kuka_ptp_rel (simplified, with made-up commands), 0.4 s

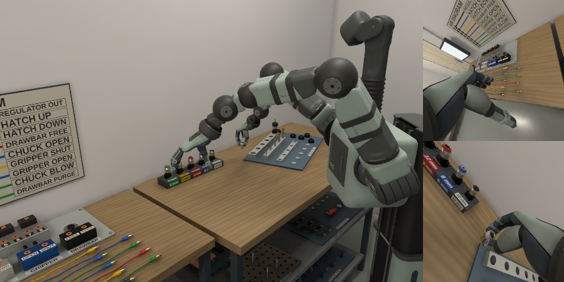R joints 132 19 -66 106 -39 9 4, 370 -597 969, -1 0 -100, 72 -69 -1, 13, tips 13 27 104, 20 52 105, 5 53 105, -8 36 47. L joints 153 1 31 91 32 -26 0, 570 72 1155, 0 0 -100, -100 0 0, 81, tips 13 10 103, 18 -89 104, 3 -89 105, -11 -90 102. Torso joints 742. Base. Camera 508 998 1579, 1 -94 -35, -100 0 -3

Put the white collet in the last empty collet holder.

R: PTP_REL {A1 -4.60, A2 2.42, A3 8.17, A4 -21.82, A5 -1.17, A6 -10.75, A7 2.16}
R: GRIP(0.1)
L: PTP_REL {A1 0.07, A2 0.01, A3 0.03, A4 0.08, A5 0.02, A6 0.01, A7 0.03}
